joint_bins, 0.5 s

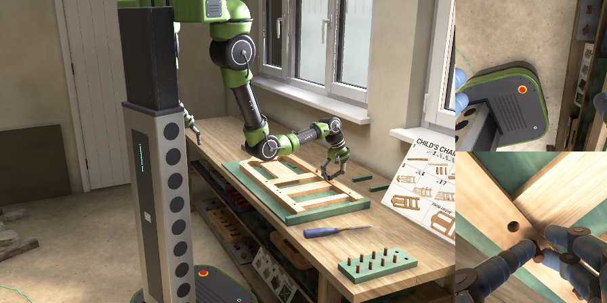R joints 7 13 86 -14 -76 -134, 571 -274 52, -7 25 -97, -63 74 24, 5, tips 0 -5 144, 12 20 147, -12 14 147. L joints 58 -20 129 39 -97 111, 276 400 114, -1 0 -100, 94 -35 -1, 111, tips 0 65 146, 12 -63 147, -12 -63 147. Torso joints 601. Base. Camera -853 -1361 774, 59 74 -32, 78 -63 -3

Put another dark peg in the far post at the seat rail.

128 128 128 128 128 128 18 128 120 131 128 130 128 128 137 131 128 128 128 128 128 128 224 128 128 128 128 128 128 128 128 128 128 128 128 128
